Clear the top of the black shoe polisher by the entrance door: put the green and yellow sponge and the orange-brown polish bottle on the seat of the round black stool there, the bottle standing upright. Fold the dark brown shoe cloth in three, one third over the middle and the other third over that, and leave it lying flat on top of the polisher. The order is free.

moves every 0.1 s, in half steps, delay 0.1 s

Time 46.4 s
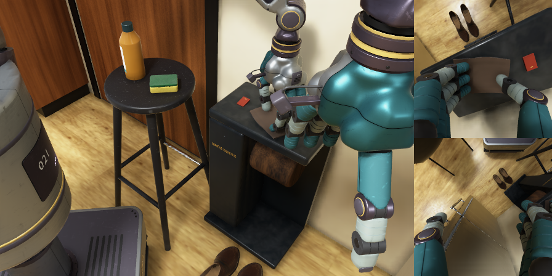C543 R549610339500600500492500600202t500381732i537616735m500616735r463616735e451471317 L556688481499600500461500592073t500552732i537451734m500450734r463450734e467534494

L503502492500518500500
L503502494500514500500
L501500494502510500500t500500501r500499501
L499500494502506500500
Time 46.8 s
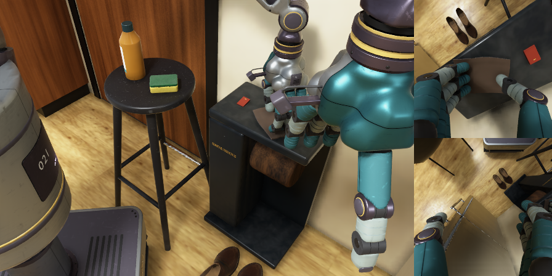C543 R549610339500600500492500600202t500381732i537616735m500616735r463616735e451471317 L557688480499600500472500596073t500552732i537451734m500451734r463451734e467535493

hold
hold
hold
L498500496500504500500
L498500496500506500500t500500499
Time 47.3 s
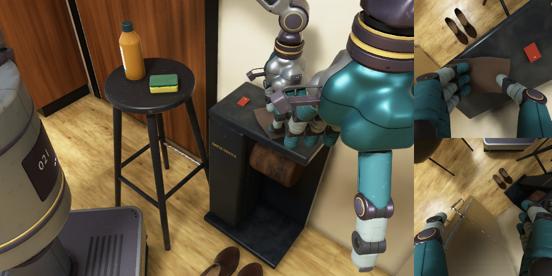C543 R549610339500600500492500600202t500381732i537616735m500616735r463616735e451471317 L557688480499600501474499597073t500552733i537451734m500451734r463451735e468535493

L496500496500510500500
L496500496500514500500r500499500
L496500496500518500500
L498500496500520500500i500499501
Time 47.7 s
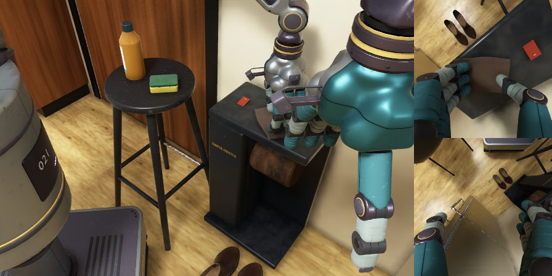C543 R549610339500600500492500600202t500381732i537616735m500616735r463616735e451471317 L557688479500600500480500598073t500552732i537451734m500450734r463451735e467535494

L498500498500520500500
L496500498500520500500m500500501
L496500498500520500500
L496500496500520500500
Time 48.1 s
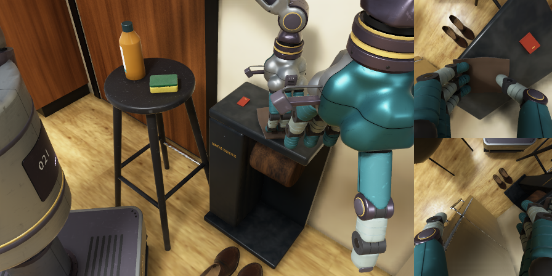C543 R549610339500600500492500600202t500381732i537616735m500616735r463616735e451471317 L557688479500600500494500600073t500552732i537450735m500450735r463450735e467535495

L496502496502520500500t500501500i500501500
L496500496502522500500
L496500498500522500500
L496502498500520500500
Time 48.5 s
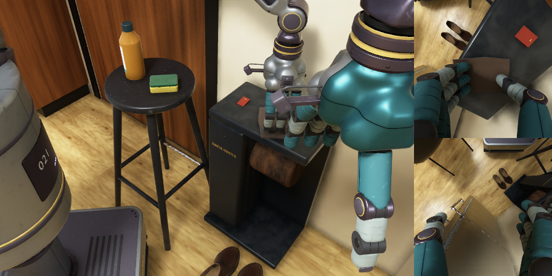C543 R549610339500600500492500600202t500381732i537616735m500616735r463616735e451471317 L557688479500600500509500600073t500552732i537450735m500451735r463450735e466536495

L496500498500520500500i500501499m500500499
L496500496502520500500
L496500496502520500500r500500499
L496500496500520500500t500500501
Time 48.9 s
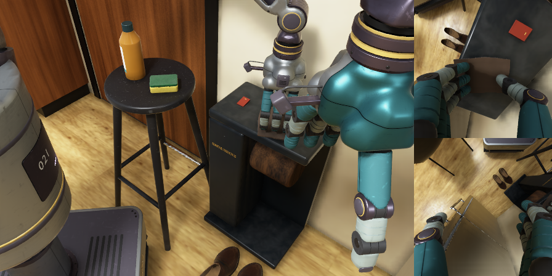C543 R549610339500600500492500600202t500381732i537616735m500616735r463616735e451471317 L556688478500600500525500597073t500552732i537451734m500451734r463450735e466537496

L496500498500520500500
L496500498500520500500
L498500496500520500500i500499500
L498500496500520500500m500499501r500500501
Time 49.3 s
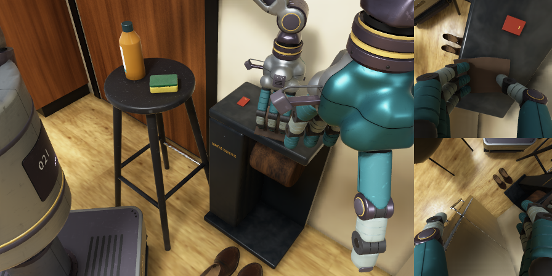C543 R549610339500600500492500600202t500381732i537616735m500616735r463616735e451471317 L556688478500600500537500593073t500552732i537451734m500451734r463451734e466537497

L496502496500520500500
L493500495500520500500
L489500489498520500500i500500501
L486502486498520500500
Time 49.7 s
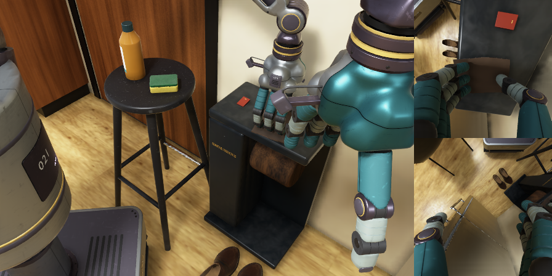C543 R549610339500600500492500600202t500381732i537616735m500616735r463616735e451471317 L556688478500600501550500586073t500552732i537451734m500451735r463451734e466537497

L484500482500520500500t500500499
L482500480500516500500
L484500480500512500500
L488500485500508500500i500499500r500499501
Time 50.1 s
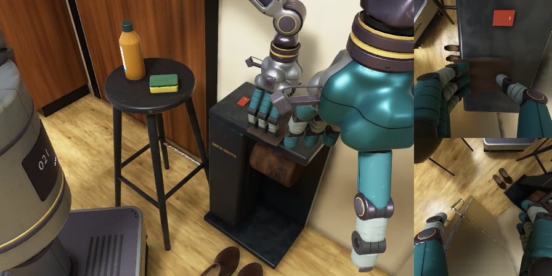C543 R549610339500600500492500600202t500381732i537616735m500616735r463616735e451471317 L553688475500600500561500579073t500552732i537451735m500451735r463451735e465536498

hold
hold
Lr500499500
hold
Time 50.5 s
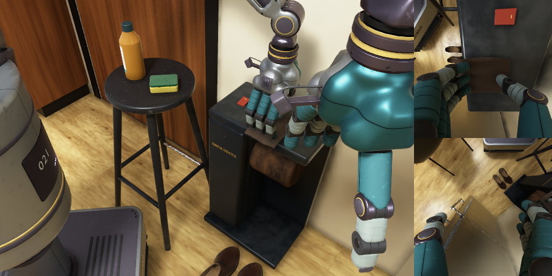C543 R549610339500600500492500600202t500381732i537616735m500616735r463616735e451471317 L552688473500600500564500577073t500552731i537451735m500451735r463451735e465535498

L498496500i500499500
L498492498t500500501
L496488496i500499500m500499500
L496480496
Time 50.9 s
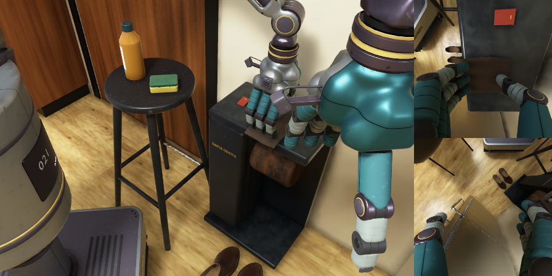C543 R549610339500600500492500600202t500381732i537616735m500616735r463616735e451471317 L552688473500600500564500577073t500552732i537451735m500451735r463450735e465535498

L498474498500502500500
L500478500i500501500m500501500r500500499
hold
hold
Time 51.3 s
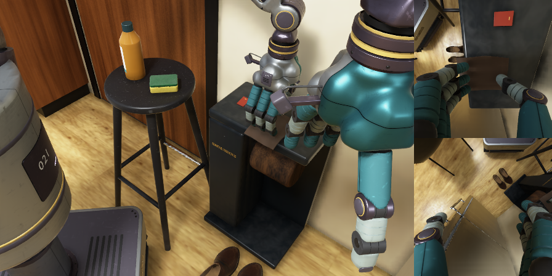C543 R549610339500600500492500600202t500381732i537616735m500616735r463616735e451471317 L552684473500600500565500576074t500552732i537450735m500450735r463450735e464532499

L498498498
Lt500496500i500503500m500503500r500502501
L493494495502500498500t500491500i500508500m500509500r500508501
L491492489505500493500t500487500i500512500m500513500r500511501
